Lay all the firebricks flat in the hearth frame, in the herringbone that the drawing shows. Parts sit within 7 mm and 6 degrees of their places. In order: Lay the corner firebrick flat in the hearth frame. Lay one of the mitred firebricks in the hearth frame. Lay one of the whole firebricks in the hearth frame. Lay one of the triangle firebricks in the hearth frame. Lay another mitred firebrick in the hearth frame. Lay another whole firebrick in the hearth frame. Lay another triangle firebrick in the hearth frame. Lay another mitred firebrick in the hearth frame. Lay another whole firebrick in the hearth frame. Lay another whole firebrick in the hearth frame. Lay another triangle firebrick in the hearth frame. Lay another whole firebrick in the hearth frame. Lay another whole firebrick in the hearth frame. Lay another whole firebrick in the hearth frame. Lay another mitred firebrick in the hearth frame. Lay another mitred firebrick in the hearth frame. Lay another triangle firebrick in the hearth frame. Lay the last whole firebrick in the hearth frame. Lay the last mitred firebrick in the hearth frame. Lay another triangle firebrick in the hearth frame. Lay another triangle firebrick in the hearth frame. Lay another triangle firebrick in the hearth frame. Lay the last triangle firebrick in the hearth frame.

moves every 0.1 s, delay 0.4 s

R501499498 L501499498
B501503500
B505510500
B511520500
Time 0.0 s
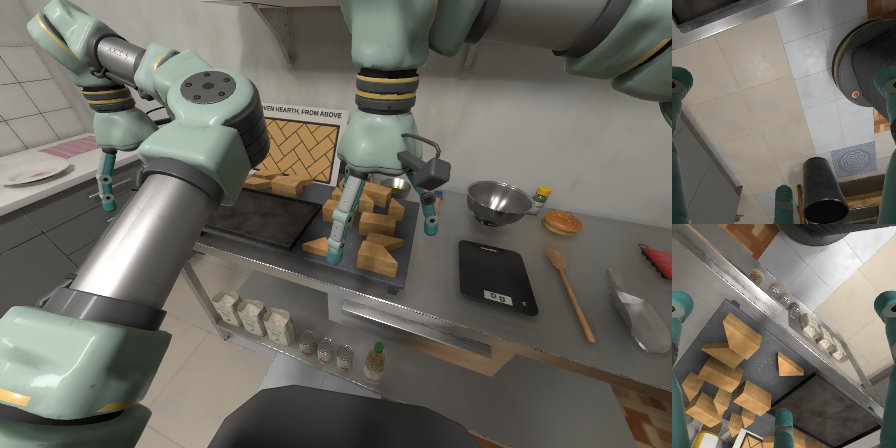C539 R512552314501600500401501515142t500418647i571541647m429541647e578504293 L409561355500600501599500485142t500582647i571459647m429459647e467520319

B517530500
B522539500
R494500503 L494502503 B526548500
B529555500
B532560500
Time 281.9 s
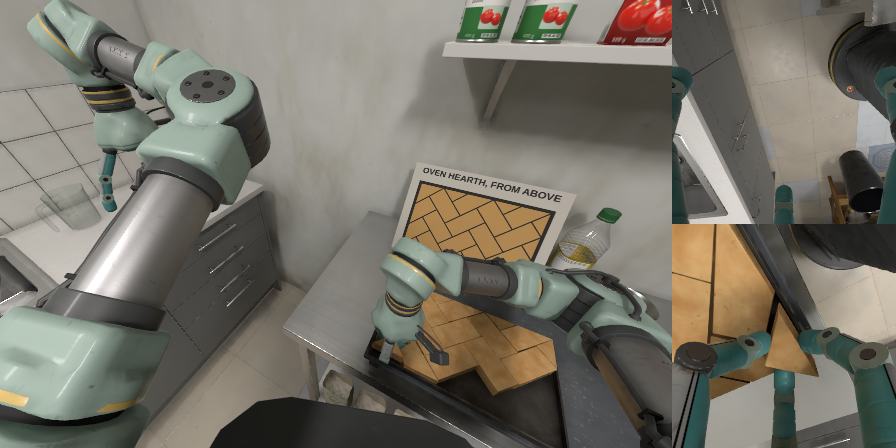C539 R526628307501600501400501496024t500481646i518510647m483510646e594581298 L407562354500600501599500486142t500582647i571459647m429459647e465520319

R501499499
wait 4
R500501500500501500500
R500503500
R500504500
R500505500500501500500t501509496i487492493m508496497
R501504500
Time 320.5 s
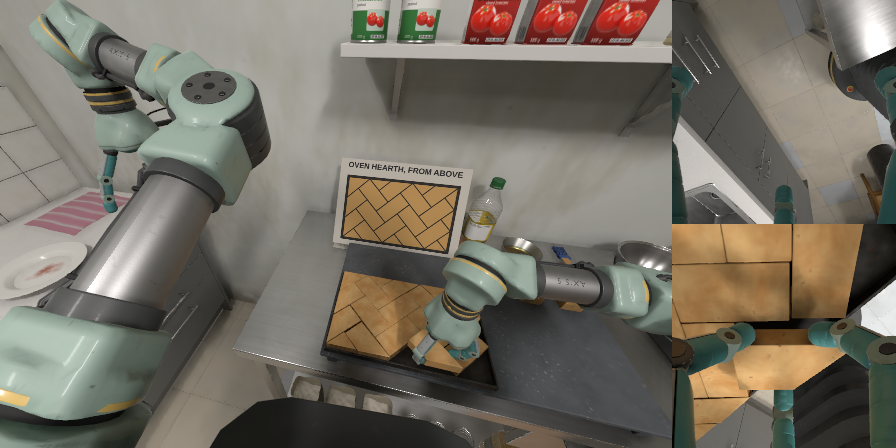C538 R553626310499600501501501400056t500466646i528514645m463521647e621566289 L411560361500600501599500485142t500582647i571459647m429459647e469518325

Ri491501498m515489496
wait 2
R499499499
R499501499500499500500
R499504499
R500505499
R500505499
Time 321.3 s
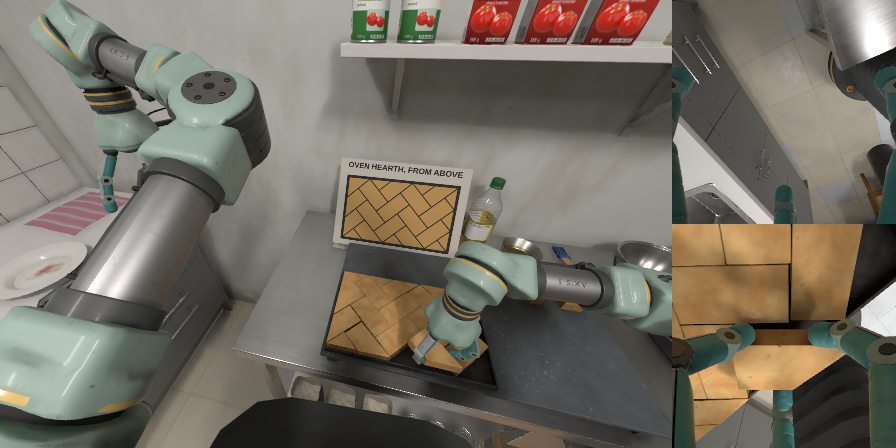C538 R553626310499600501501501400056t500466646i528514645m463520647e621566289 L411560361500600501599500485142t500582647i571459647m429459647e469518325

R500504500
R500503501
R500503501
R499503500
R499503500
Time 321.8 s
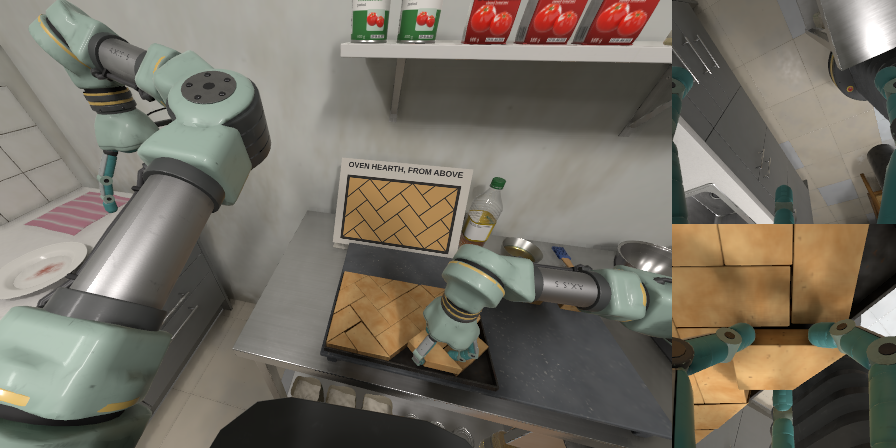C538 R553628310499600500502500400056t500466646i528514645m463520647e621567288 L411560361500600501599500485142t500582647i571459647m429459647e469518325

R499502499
hold
R500500499
hold
hold
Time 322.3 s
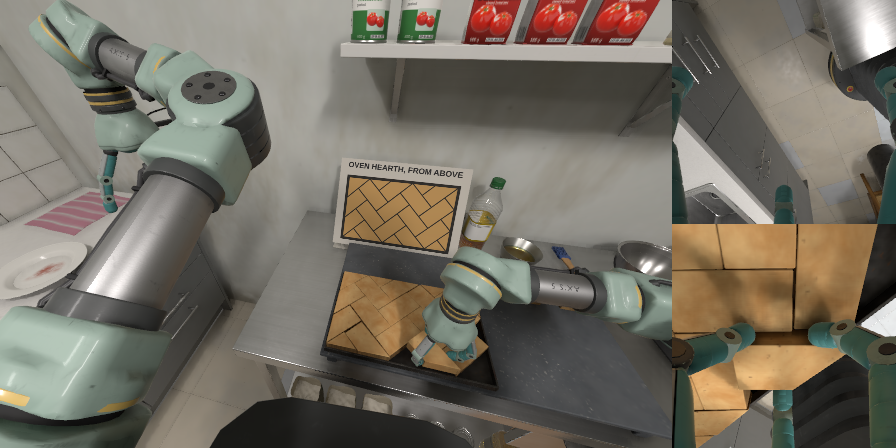C538 R553630310499600500502500400056t500466646i528514645m463520647e621568288 L411560361500600501599500485142t500582647i571459647m429459647e469518325

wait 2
R500497499i491502498
hold
Rt500504499i494500499m512492498
Rt500501500i498500500m504497500
R500498499t500499500i501500500m500501500
Rt500498500i502501500m499501500
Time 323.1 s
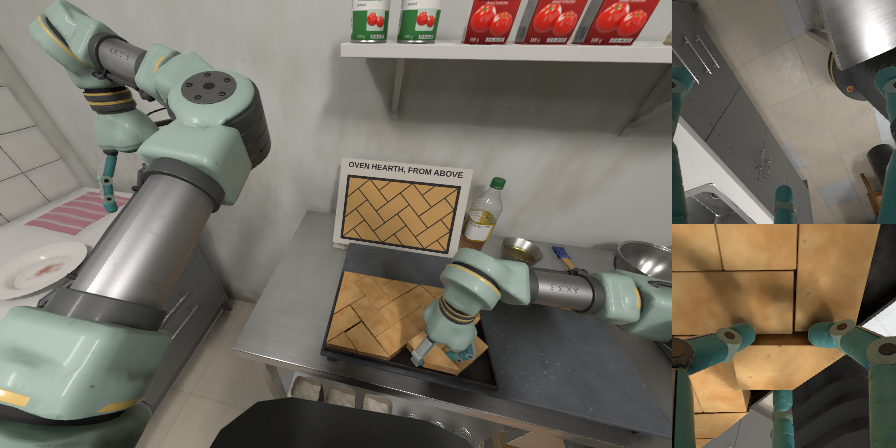C538 R554630310499600500502500400056t500466646i528514645m462520647e621569288 L411560361500600501599500485142t500582647i571459647m429459647e469518325

Rt500497500i503502500m498501499
Rt500494500i506504500m496502499
Rt500492501i508506501m497502500
Ri507506501m501501500
Rm503500500
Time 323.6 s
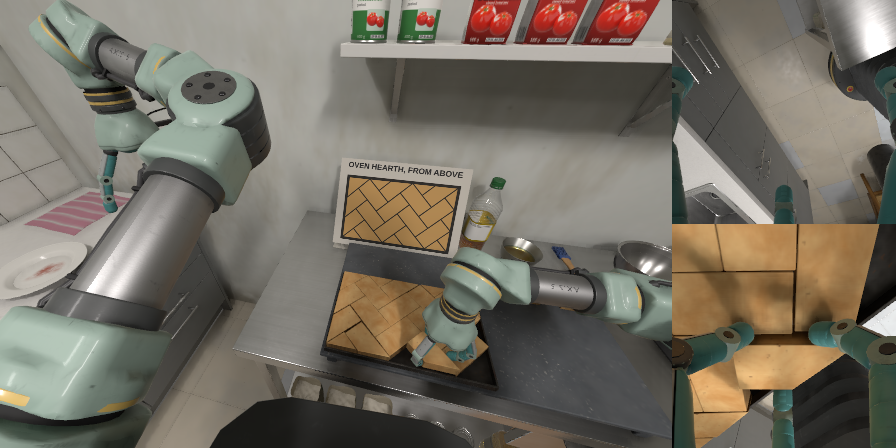C538 R554630310499600500502500400059t500465646i529514645m461521647e621569288 L411560361500600501599500485142t500582647i571459647m429459647e469518325

Rt500498500i503503501
hold
Ri501501500
hold
hold
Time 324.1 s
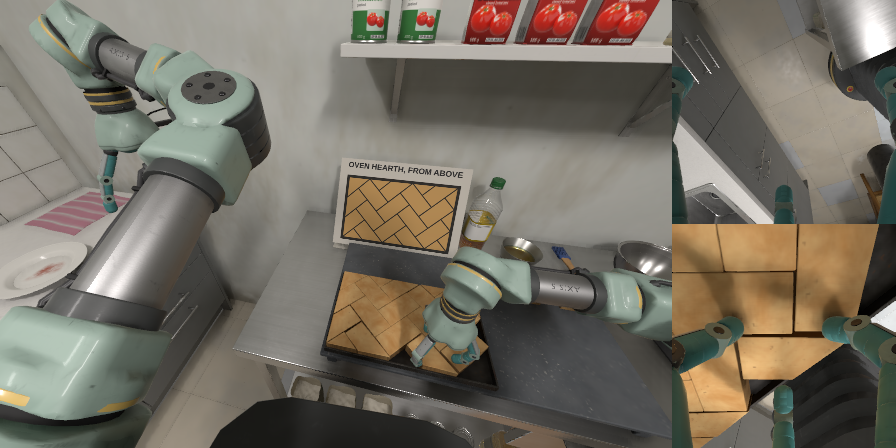C538 R554630311499600500502500400074t500455647i539522647m461523647e621568288 L411560361500600501599500485142t500582647i571459647m429459647e469518325

R499496499
R499493499
R500488499
R500484499
R501483499
R500484500
R500487499
R499490499
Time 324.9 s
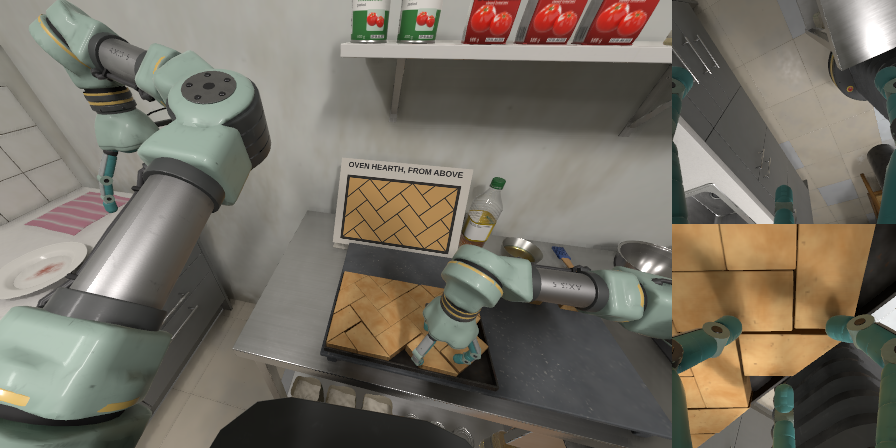C538 R554628311499600500502500400074t500455647i539522646m461523647e621567288 L411560361500600501599500485142t500582647i571459647m429459647e469518325

hold
hold
hold
hold
R500495499
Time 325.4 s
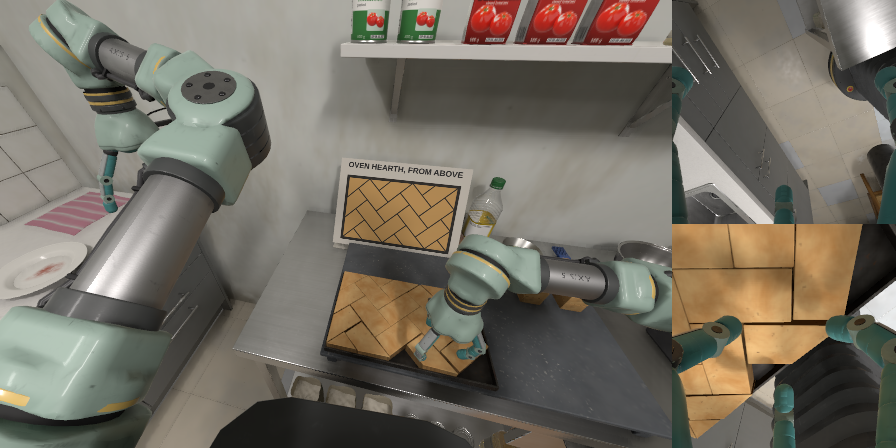C538 R554623311499600500502500400074t500455647i539522646m461523647e621565289 L411560361500600501599500485142t500582647i571459647m429459647e469518325

R502490498501499500500t500501500i499500500m501499500
R509485502501496500500t500505499i494497499m506497499
R519482506500493500500t500503500i497499500m503498500
R532485513500488500500t500503500i496498500m504498500
R543490519500483500500t500502500
R554496525500479500500t500503500i496498500m504498500
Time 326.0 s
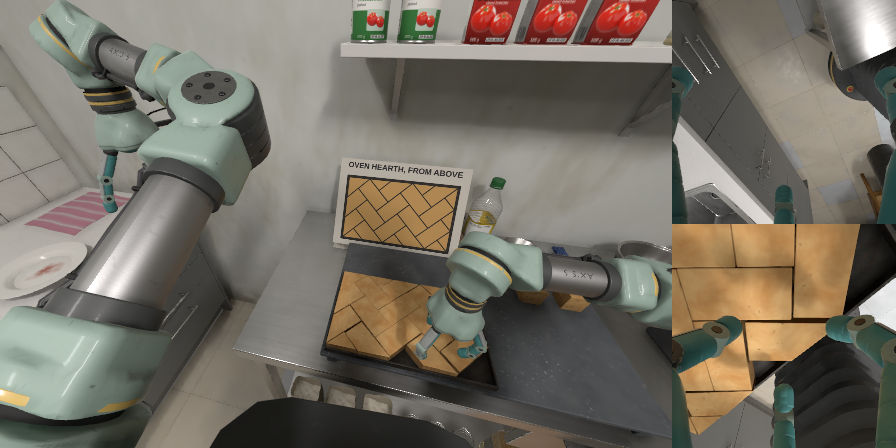C538 R554621311499600501503501400071t500456647i538522646m462522647e622563289 L411560361500600501599500485142t500582647i571459647m429459647e469518325

R561499529500476500500t500503500i498499500
R566499531500474500500i498498500m503498500
R568499532501473500500t500506499i493496498m507496498
R568498532501472500500t500501500i500499500m501499500
R567498532501472499500t500504499i496498499m504497499
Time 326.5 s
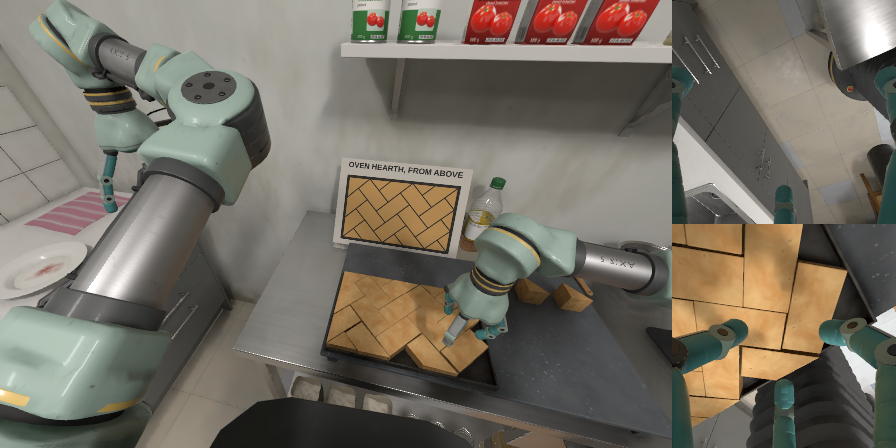C538 R570618318499600500523501403061t500461646i533519646m467519647e629557280 L412560361500600501599500485142t500582647i571459647m429459647e469518325

R567498532501473499500t500502501i499500501m501499501
R566498532500473499500t500501500i498499500m502499500
R563498531500474499500t500504499i494497499m506497499
R558498529500476499500t500504500i497498500m503498500
R552498526501478499500i498498501
